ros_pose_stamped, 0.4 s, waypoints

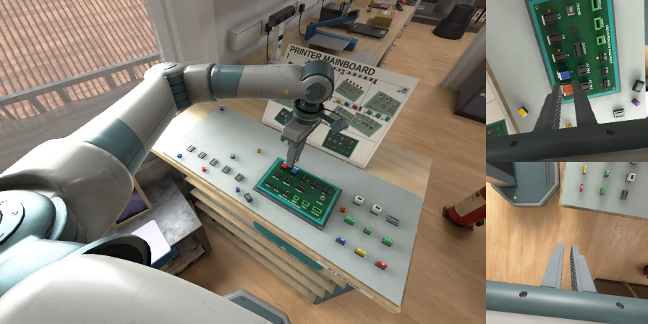R 344 -341 1088, 0 0 -100, 99 -16 0, 13. L 561 82 926, 0 1 -100, -97 25 0, 20. Base. Camera 123 32 1425, 56 28 -78, 45 -90 0
right_pose: {position: {x: 0.3436, y: -0.3406, z: 1.0876}, orientation: {x: -0.761, y: -0.649, z: 0.002, w: 0.000}}
right_gripper: {position: 0.0130}
left_pose: {position: {x: 0.5606, y: 0.0816, z: 0.9256}, orientation: {x: -0.613, y: 0.790, z: 0.005, w: 0.003}}
left_gripper: {position: 0.0198}
base: {forward: 0.0000, left: 0.0000, turn_left: 0.000}

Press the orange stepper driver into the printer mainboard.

right_pose: {position: {x: 0.3434, y: -0.3407, z: 1.0874}, orientation: {x: -0.761, y: -0.649, z: 0.002, w: 0.000}}
left_pose: {position: {x: 0.5431, y: -0.0323, z: 0.9155}, orientation: {x: -0.643, y: 0.766, z: 0.001, w: 0.002}}
left_gripper: {position: 0.0000}
base: {forward: 0.0000, left: -0.0001, turn_left: 0.000}
